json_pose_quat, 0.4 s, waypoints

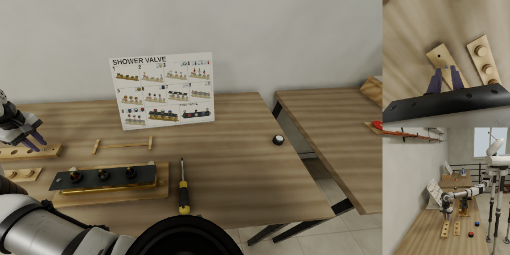R 683 529 51, 0 0 -100, -95 31 0, 22. Base. Head -6 47. Camera 249 -8 557, 68 -7 -73, -10 -100 0
{"arm": {"position": [0.683, 0.529, 0.051], "rotation": [0.001, -0.585, 0.811, 0.001], "gripper": 0.022}, "base": [0.000, 0.000, 0.000], "head": [-0.099, 0.819]}

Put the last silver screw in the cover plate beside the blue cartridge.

{"arm": {"position": [0.683, 0.529, 0.043], "rotation": [0.002, -0.585, 0.811, 0.002]}}
